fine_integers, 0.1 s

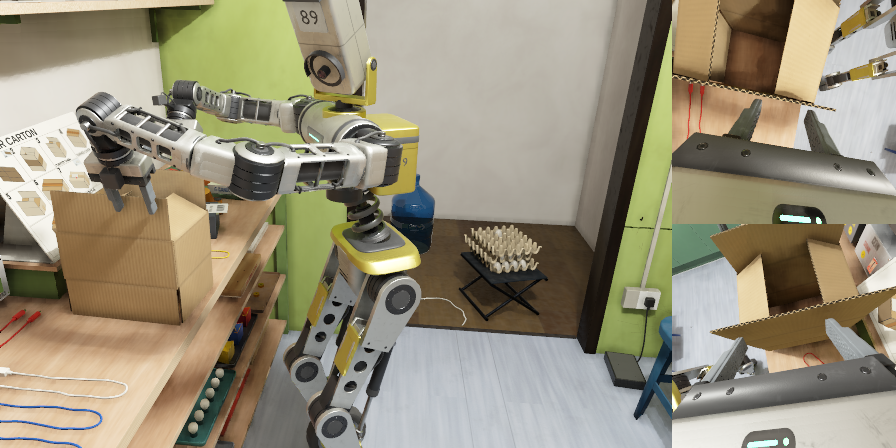R 443 -108 289, 34 60 -73, 86 -50 0, 110. L 523 115 282, -17 -31 -94, -87 50 -1, 60. Base. Camera 510 1222 675, -32 -87 -38, -94 34 1
44256,-10776,28913,-22690,-13048,-9017,11000,52309,11519,28174,14144,-24399,2659,6002,0,0,0

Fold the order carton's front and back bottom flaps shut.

44611,-11166,30399,-23338,-13458,-8107,11000,52644,11914,28175,14144,-24398,2651,6002,2,3,4
